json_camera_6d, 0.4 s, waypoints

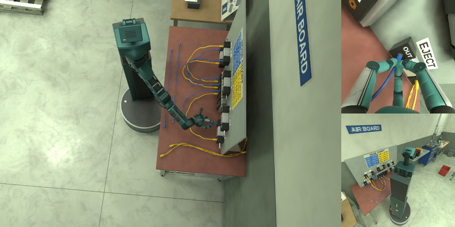R 325 75 2127, 93 18 32, 10 70 -71, 0, tips 0 -10 152, 2 1 147, -10 6 151. Base. Camera 2122, 3 -30 -95
{"arm": {"position": [0.325, 0.075, 2.127], "rotation": [0.348, -0.695, -0.629, 0.105, 0.696, -0.710], "gripper": 0.000, "thumb": [0.000, -0.010, 0.152], "index": [0.002, 0.001, 0.147], "middle": [-0.010, 0.006, 0.151]}, "base": [0.000, 0.000, 0.000]}

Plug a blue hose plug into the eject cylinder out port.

{"arm": {"position": [0.335, 0.074, 2.126], "rotation": [0.344, -0.698, -0.628, 0.101, 0.692, -0.715], "gripper": 0.000, "thumb": [0.000, -0.006, 0.150], "index": [0.002, 0.001, 0.148], "middle": [-0.005, 0.003, 0.149]}, "base": [0.000, 0.000, 0.000]}
